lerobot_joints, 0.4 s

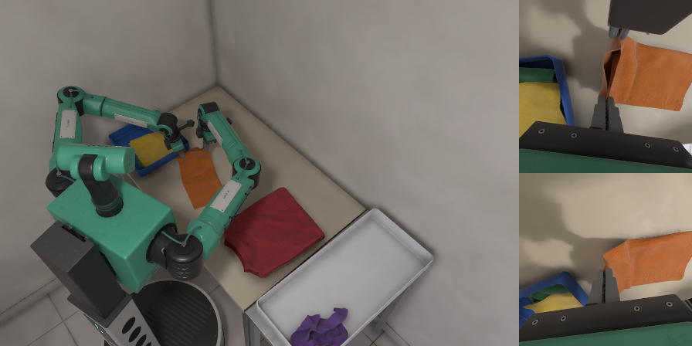R joints 82 -3 -87 57 -88 87 92, 639 128 111, -14 10 -99, -53 -85 -1, 2. L joints 95 47 -106 114 -98 70 -146, 548 189 112, 13 -9 -99, -57 -82 0, 2. Torso joints 645. Base. Camera -299 -748 1543, 52 33 -79, 53 -85 0
{"right_j1.pos": 82.3, "right_j2.pos": -3.4, "right_j3.pos": -87.5, "right_j4.pos": 57.3, "right_j5.pos": -88.3, "right_j6.pos": 87.3, "right_j7.pos": 92.4, "right_grip.pos": 2, "left_j1.pos": 94.8, "left_j2.pos": 47.0, "left_j3.pos": -106.2, "left_j4.pos": 114.1, "left_j5.pos": -97.6, "left_j6.pos": 69.5, "left_j7.pos": -146.1, "left_grip.pos": 2, "t1.pos": 645.5, "forward.pos": 0.0, "left.pos": 0.0, "turn_left.pos": 0.0}

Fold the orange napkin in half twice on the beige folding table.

{"right_j1.pos": 82.4, "right_j2.pos": -3.1, "right_j3.pos": -87.4, "right_j4.pos": 57.9, "right_j5.pos": -88.3, "right_j6.pos": 87.3, "right_j7.pos": 92.6, "right_grip.pos": 0, "left_j1.pos": 94.8, "left_j2.pos": 46.8, "left_j3.pos": -106.1, "left_j4.pos": 114.3, "left_j5.pos": -97.6, "left_j6.pos": 69.7, "left_j7.pos": -145.8, "left_grip.pos": 1, "t1.pos": 645.5, "forward.pos": 0.0, "left.pos": 0.0, "turn_left.pos": 0.0}
